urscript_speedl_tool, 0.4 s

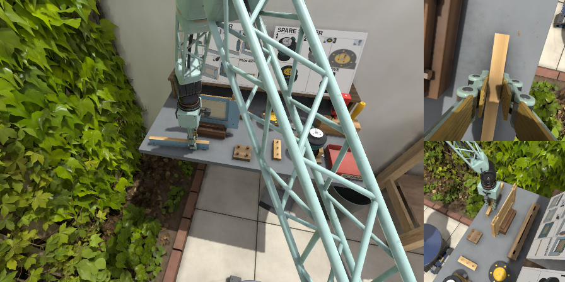R -91 752 642, 0 100 0, -11 0 -99, 20. Camera 1582, 0 75 66, 100 0 0

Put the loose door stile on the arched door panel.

speedl(in_tool([0.001, 0.000, -0.012, 0.00, 0.00, 0.00]), a=5)
rq_move(255)
